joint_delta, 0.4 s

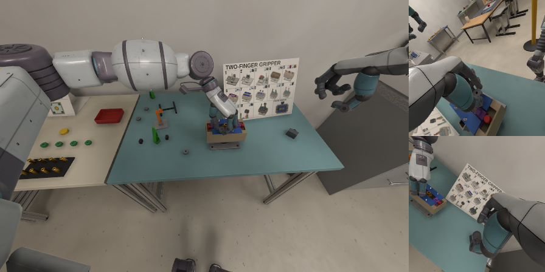R joints 124 77 -84 125 84 -67 25, 614 -297 300, 0 -1 -100, 90 43 0, 13, tips 24 34 133, 26 82 135, 9 54 93. L joints 114 41 -95 105 120 -60 -57, 605 15 132, -3 -2 -100, 36 93 -3, 17, tips 22 -39 153, 34 -77 154, 9 -76 154. Torso joints 458. Base. Head 11 51. Camera 202 15 561, 62 12 -77, 18 -98 0

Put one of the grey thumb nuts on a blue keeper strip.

R500501500500500501500501t500500500i499501500m500500500 L487371522373550179071485t500484495i499508498m500510496 B500500500
